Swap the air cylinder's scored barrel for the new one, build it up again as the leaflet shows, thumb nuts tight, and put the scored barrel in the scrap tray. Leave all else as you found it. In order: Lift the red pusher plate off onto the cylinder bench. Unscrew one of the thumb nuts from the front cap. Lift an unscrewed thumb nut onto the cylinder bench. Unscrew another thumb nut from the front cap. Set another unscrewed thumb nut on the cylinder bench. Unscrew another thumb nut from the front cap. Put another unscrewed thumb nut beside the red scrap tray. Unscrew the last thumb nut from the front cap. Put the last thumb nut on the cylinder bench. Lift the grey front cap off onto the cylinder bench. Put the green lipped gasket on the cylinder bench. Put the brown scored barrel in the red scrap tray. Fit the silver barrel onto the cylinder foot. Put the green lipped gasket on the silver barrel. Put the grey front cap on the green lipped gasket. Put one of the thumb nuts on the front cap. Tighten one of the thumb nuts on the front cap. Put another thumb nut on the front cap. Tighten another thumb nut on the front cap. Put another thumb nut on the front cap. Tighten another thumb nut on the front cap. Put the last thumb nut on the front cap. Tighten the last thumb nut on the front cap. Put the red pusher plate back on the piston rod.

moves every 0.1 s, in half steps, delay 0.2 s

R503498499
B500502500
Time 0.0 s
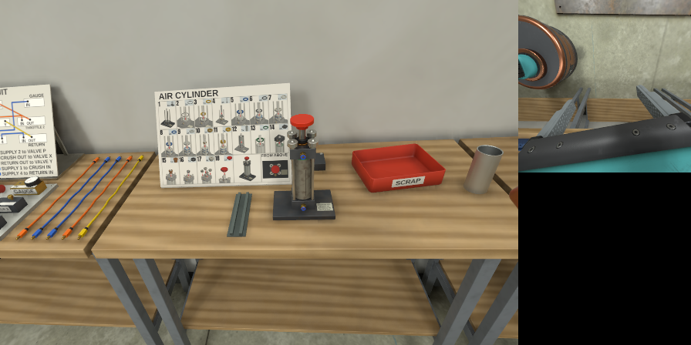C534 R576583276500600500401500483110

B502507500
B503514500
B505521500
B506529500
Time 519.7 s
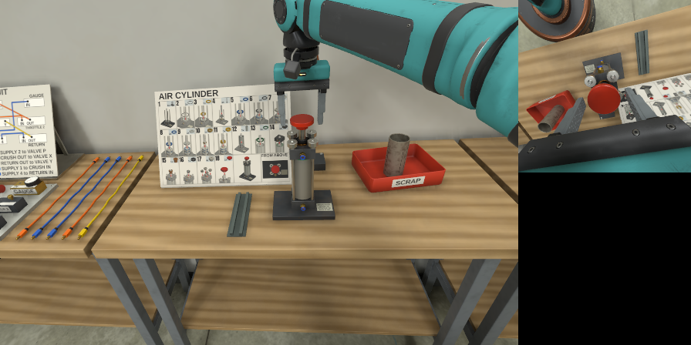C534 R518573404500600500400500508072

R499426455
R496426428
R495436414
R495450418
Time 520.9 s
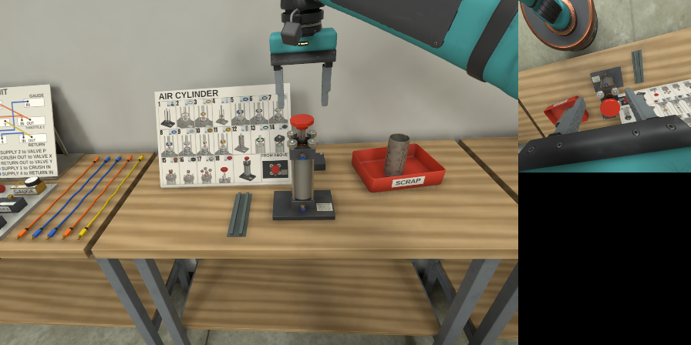C534 R516555386500600500400500508072

hold
hold
hold
hold
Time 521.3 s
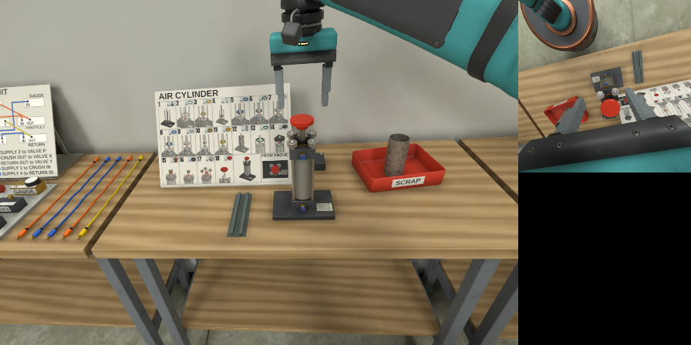C534 R516555386500600500400500508072

hold
hold
hold
hold
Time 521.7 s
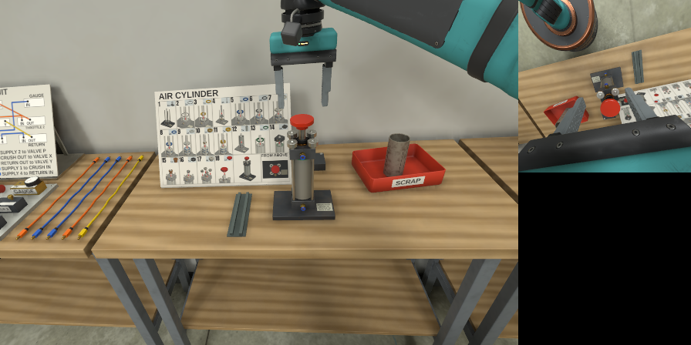C534 R516555386500600500400500508072

done
